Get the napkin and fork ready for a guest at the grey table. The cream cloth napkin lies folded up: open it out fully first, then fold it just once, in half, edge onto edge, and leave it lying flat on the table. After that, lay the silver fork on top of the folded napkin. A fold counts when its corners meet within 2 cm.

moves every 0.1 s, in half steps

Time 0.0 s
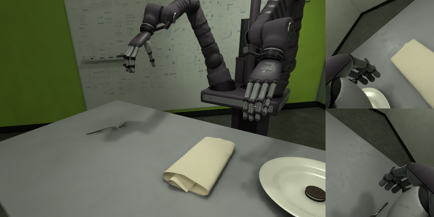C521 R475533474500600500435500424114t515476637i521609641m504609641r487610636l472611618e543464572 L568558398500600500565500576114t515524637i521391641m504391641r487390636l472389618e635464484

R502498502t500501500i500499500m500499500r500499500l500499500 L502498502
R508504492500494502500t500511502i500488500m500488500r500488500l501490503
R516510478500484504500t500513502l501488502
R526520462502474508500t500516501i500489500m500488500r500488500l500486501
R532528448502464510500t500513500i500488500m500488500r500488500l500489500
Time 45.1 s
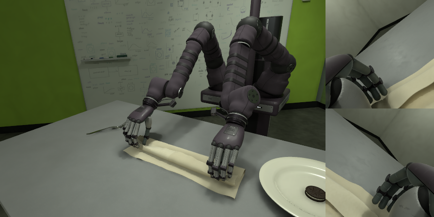C521 R471598422485597479442474423028t515521639i521563640m504563641r487564636l472567621e549501507 L534598374485597480559526577028t515479639i521437641m504437640r487436636l472433621e589499474

R502438502 L502434502
R502424504 L504420502
R496416508500496500500 L512414504502498500500
R484420520502492500500 L526414506504500498500
R464434542506482500500 L554420514510500494500
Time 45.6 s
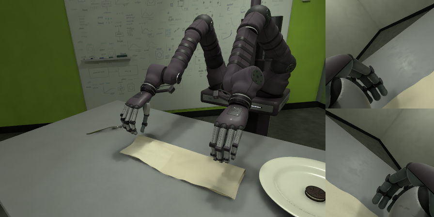C521 R470584423485597479444474421028t515521639i521563640m504563641r487564636l472567621e548493513 L537582374485597481558524577028t515479639i521437641m504437640r487436636l472433621e597489475

R442446564510470502500 L584428522514500488500
R426454580512462504500 L606432528518500486500
R418456588512456504500 L616436532520500484500
R414458590512454504500 L618436532520500484500
R412462594512454506500e382542620 L614438530520500486500
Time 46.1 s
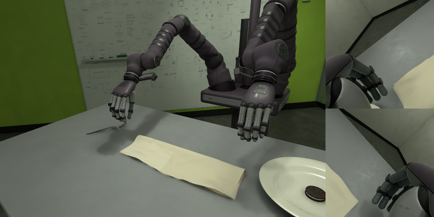C521 R456576439488598485469482407028t515521639i521563640m504563641r487564636l472567621e523490536 L559569380495600493560509580027t515479639i521437641m504437640r487436636l472433621e620474473

R412472594510454506500 L594446526516502488500
R414488594510454506500 L572458520514502490500
R414508594510454506500 L544474514
R414524594510454508500
R418532592510456508500
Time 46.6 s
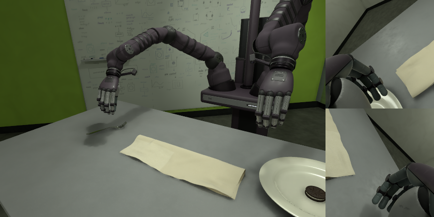C521 R438576457487599489501489401028t515520639i521563640m504563641r487564636l472567621e506502552 L570563384500600500560500580027t515479639i521437641m504437640r487436636l472433621e636469473

R424534588508458508500
R438530574508464508500
R452524558506472506500
R472514534
hold
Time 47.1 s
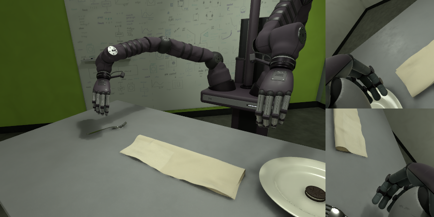C521 R426582470485598490522494403028t515520639i521563640m504563641r487564636l472567621e499515554 L570562384500600500560500580027t515479639i521437641m504437640r487436636l472433621e636469473

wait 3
R504498502
hold
hold
L504500500
hold
hold
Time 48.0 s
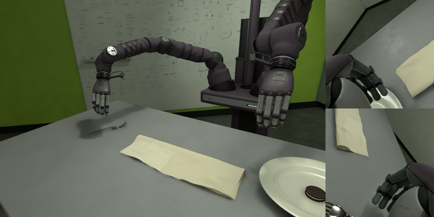C521 R426582470485598491522494403028t515520639i521563640m504563641r487564636l472567621e499516554 L571563384500600500560500580027t515479639i521437641m504437640r487436636l472433621e636469472

hold
R500514496
R500534492
R498554488502500498500
R498564488
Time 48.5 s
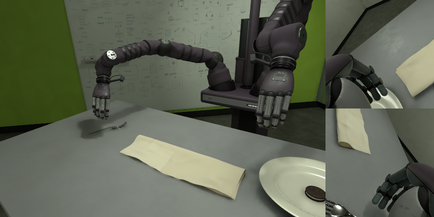C521 R426588469485598491522495403028t515520639i521563640m504563641r487564636l472567621e498518553 L571563384500600500560500580027t515479639i521437641m504437640r487436636l472433621e636469472

R498558490
R500548494500500498500
R500534498
R502530498
R502526500
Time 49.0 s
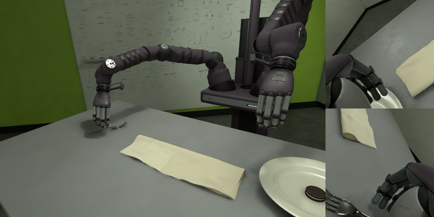C521 R425597467486599491522495403028t515520639i521563640m504563641r487564636l472567621e497525549 L571563384500600500560500580027t515479639i521437641m504437640r487436636l472433621e636469472

R502526500
R502524502
R502524502
hold
R502508500
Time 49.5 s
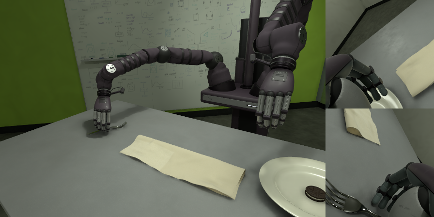C521 R425602468486599491522495403028t515521639i521563640m504563641r487564636l472567621e497528549 L571563384500600500560500580027t515479639i521437641m504437640r487436636l472433621e637469472

hold
hold
Rt500505500i500496500m500495499r500495500l500495500
hold
Ri500496500m500495500r500495500l500495500
Rt500504500i500496500m500496500r500495500l500495500
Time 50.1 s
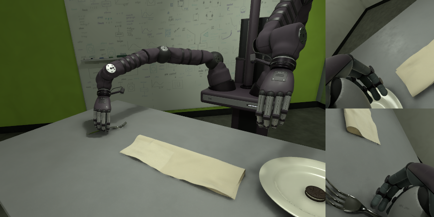C521 R425602468486599492522495403019t515524639i521559640m504558640r487558636l472561621e497528549 L571563384500600500560500580027t515479639i521437641m504437640r487436636l472433621e636469472

Ri500496500m500496500r500495500l500495500
Rt500504500i500495500m500495500r500495500l500495500
Rt500504500i500495500m500496500r500495500l500495500
Rt500504500i500495500m500495500r500495500l500495500
Rt500505500i500495500m500495500r500495500l500495500
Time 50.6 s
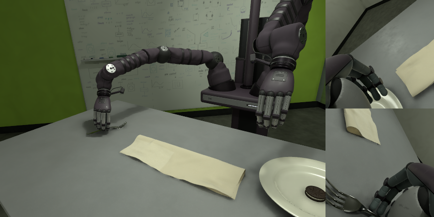C521 R425602468486599492522495403007t514528640i521551641m504551641r487549636l472552621e497528549 L571563384500600500560500580027t515479639i521437641m504437640r487436636l472433621e636469472

Rt501505500i500495500m500495500r500496500l500496500
Rt501500500i500495500m500501500l500497500
Rt501505499i500500499m500499499r500497500l500497500
Rt501509497i500499498m500498498
Rt501511497i499498498m500497498
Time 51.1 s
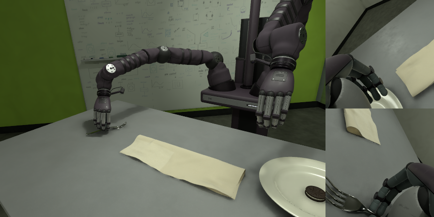C521 R425602467486599491522495403004t514530639i521548640m504550640r487545636l472547621e497528549 L571563384500600500560500580027t515479639i521437641m504437640r487436636l472433621e636469472

Ri499496499m500496499l500499500
Rm500495499
hold
R502490502
R502480502
R504470502
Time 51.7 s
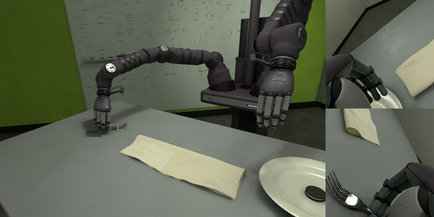C521 R425601468486599491522495403002t515531639i521549641m504548641r487544636l472547621e497528549 L571563384500600500560500580027t515479639i521437641m504437640r487436636l472433621e636469472

R506462502
R512452506i500493497r500499500l500499500
R516442510
R518438514
R518444514t501507498i499497498r500501500l500502500
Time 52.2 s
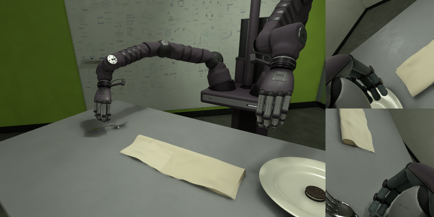C521 R427591469486599491522494403000t515536638i521545639m504546639r487544636l472546621e498520552 L571563384500600500560500580027t515479639i521437641m504437640r487436636l472433621e637469472

R514462510t501505499i499498499m500499500r500503500l500503500
Rt501505499
hold
Rt501505499i500496499
hold
R500504500502504498500t501502500i500499499m500502500r500502500l500503500
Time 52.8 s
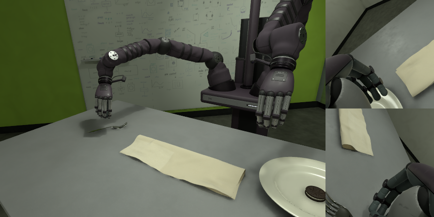C521 R428587470486599491522495403000t515537638i521546640m504546640r487547636l472549621e498516554 L571563384500600500560500580027t515479639i521437641m504437640r487436636l472433621e636469472

R498512500504508496500t501493501i500508500m500509501r500510501l500508500
R496520500506512494500t500486501i501515500m500515500r501510499l500512500
R494524500508516494500t500485501i500515501m500515501r501513500l500514500
R494526500508516494500m500509500r500509500l500508500
R494524500508514494500l500505500
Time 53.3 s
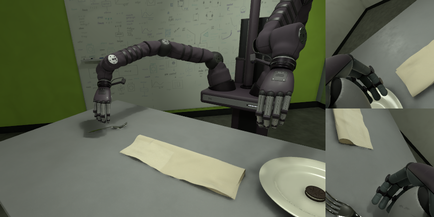C521 R427592470490599497513498401027t515521640i521563641m504563640r488563636l472565621e498519551 L571563384500600500560500580027t515479639i521437641m504437640r487436636l472433621e636469472

R496524500506512494500r500502500
R498524500
R498524502502506498500
R500524502
R500524502
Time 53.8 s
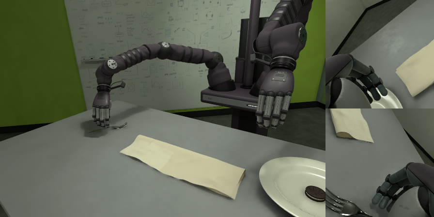C521 R426597470493600500508501400028t515520640i521563641m504564640r488564636l472567621e498522548 L571563384500600500560500580027t515479639i521437641m504437640r487436636l472433621e636469472

R500522500500502500500
R500522500
R502522500
R502518502
hold
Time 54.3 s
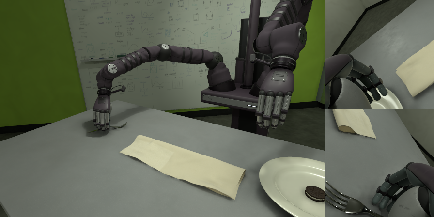C521 R426602470493600500507500400028t515520640i521563641m504564640r488564636l472567621e498525548 L571563384500600500560500580027t515479639i521437641m504437640r487436636l472433621e637469472

hold
R502502502
R502504502t500506500i500495500m500495500r500495500l500495500
hold
Rt500505500i500495500m500495500r500495500l500495500
Rt500504500i500495500m500495500r500495500l500494500
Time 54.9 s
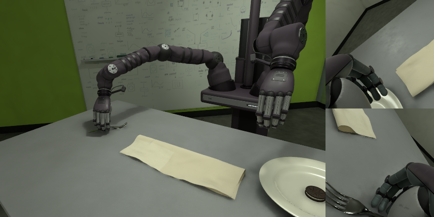C521 R426602470493600500507500400018t515526640i521559640m504559640r488559636l472561621e498525548 L571563384500600500560500580027t515479639i521437641m504437640r487436636l472433621e636469472

Rt500504500m500495500r500495500
Rt500504500i500495500m500495500r500495500l500494500
Rt500504500i500496500m500495500r500495500l500494500
Rt500505500i500496500m500495500r500495500l500494500
Rt499500500i500496500m501500500r500495500l500495500
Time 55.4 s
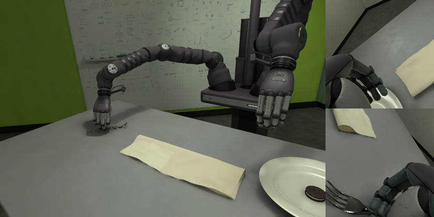C521 R426602470493600500507501400007t515530640i521552640m504551641r488551636l472552621e498525548 L571563384500600500560500580027t515479639i521437641m504437640r487436636l472433621e636469472

Ri500495500m500501499r500496500
Rt500500499i500495500r500500499
Rt500504499i500500499m500499500r500499500l500499500
Rt500509498i500500499m500497500r500499500
Rt500511498i500499499r500499500
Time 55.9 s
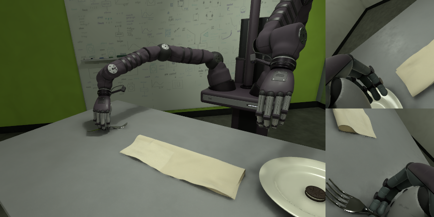C521 R426602470493600500507500400006t515529640i521548640m504552640r487548636l472548621e498525548 L571563384500600500560500580027t515479639i521437641m504437640r487436636l472433621e636469472

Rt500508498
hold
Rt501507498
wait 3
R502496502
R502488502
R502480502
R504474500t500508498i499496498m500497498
